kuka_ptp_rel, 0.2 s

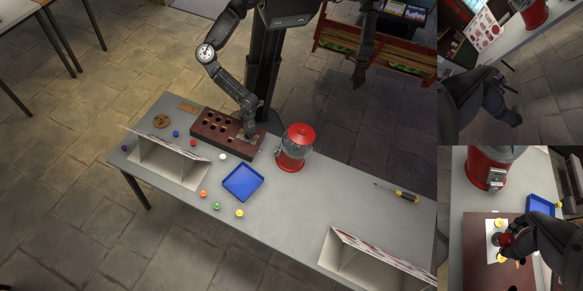R joints 38 50 -69 90 48 -58 36, 457 -259 921, -38 -5 -92, 92 12 -38, 28, tips 13 18 104, 20 59 105, 5 60 105, -8 34 49, -18 34 44. L joints -51 65 7 114 48 -22 5, 308 374 953, 0 0 -100, -94 35 0, 33, tips 13 -8 92, 13 -70 93, 5 -37 62, -8 -34 55, -18 -33 50. Torso joints 940. Base. Camera 1244 -587 2090, -53 11 -84, 21 98 0

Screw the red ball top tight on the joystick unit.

R: PTP_REL {A1 -2.53, A2 -1.89, A3 3.60, A4 0.63, A5 -4.92, A6 -8.36, A7 24.64}
R: GRIP(13.4)
R: SET_thumb({thumb_x -0.2, thumb_y 1.2, thumb_z -1.0})
R: SET_little({little_x -0.2, little_y 0.9, little_z -0.3})
L: PTP_REL {A1 0.11, A2 -0.01, A3 -0.15, A4 -0.09, A5 0.00, A6 0.06, A7 -0.03}
L: GRIP(33.1)
